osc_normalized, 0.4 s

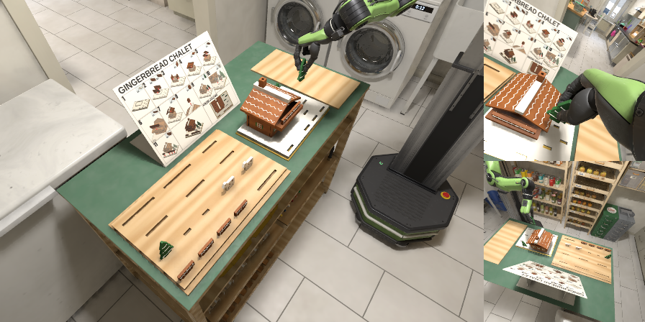R 501 -513 240, 14 0 -99, 0 -100 0, 3, tips 15 38 125, 24 57 125, 6 56 126, -10 43 56. Base. Camera 1307 -130 836, -48 -39 -78, -62 79 -1

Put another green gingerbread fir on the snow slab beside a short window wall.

[0.000, 0.000, 0.000, 0.000, 0.000, 0.000, 1.00, 0.000, 0.000, 0.000, 0.000, 0.000, 0.000, 0.000, 0.000, 0.000, 0.000, 0.000, 0.000, -0.248, 0.000, 0.000]
